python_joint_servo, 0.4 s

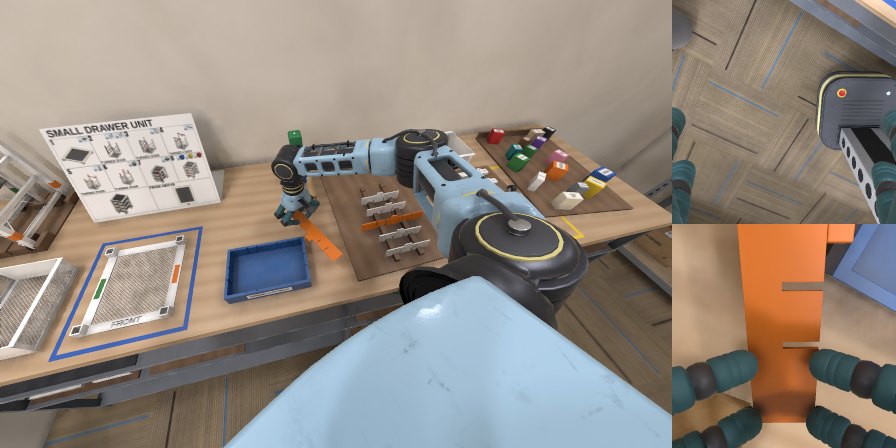R joints 72 46 -89 81 79 -76 -52, 526 -261 832, 0 0 -100, 3 100 0, 24, tips 19 -20 108, 19 20 109, -19 20 109, -19 -20 109. L joints 3 103 18 106 -71 106 -70, 378 426 1142, 0 0 -100, 0 -100 0, 112, tips 19 66 131, 19 -66 131, -19 -66 131, -19 66 131. Torso joints 710. Base. Head -41 53. Camera 109 -49 1402, 45 -40 -80, -66 -75 0
right.servo_j([1.250, 0.802, -1.553, 1.415, 1.381, -1.324, -0.910])
right.gripper.move(0.024)
right.move_thumb(0.019, -0.020, 0.108)
right.move_index(0.019, 0.020, 0.109)
right.move_middle(-0.019, 0.020, 0.109)
right.move_ring(-0.019, -0.020, 0.109)
left.servo_j([0.049, 1.805, 0.315, 1.844, -1.235, 1.846, -1.220])
left.gripper.move(0.112)
left.move_thumb(0.019, 0.066, 0.131)
left.move_index(0.019, -0.066, 0.131)
left.move_middle(-0.019, -0.066, 0.131)
left.move_ring(-0.019, 0.066, 0.131)
torso.move(0.710)
base.move(0.000, 0.000, 0.000)
head.move(-0.724, 0.921)

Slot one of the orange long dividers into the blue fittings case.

right.servo_j([1.232, 0.946, -1.583, 1.754, 1.316, -1.325, -0.927])
right.gripper.move(0.009)
right.move_thumb(0.019, -0.016, 0.106)
right.move_index(0.019, 0.013, 0.105)
right.move_middle(-0.019, 0.013, 0.105)
right.move_ring(-0.019, -0.013, 0.106)
left.servo_j([0.050, 1.803, 0.315, 1.844, -1.235, 1.847, -1.219])
head.move(-0.721, 0.920)
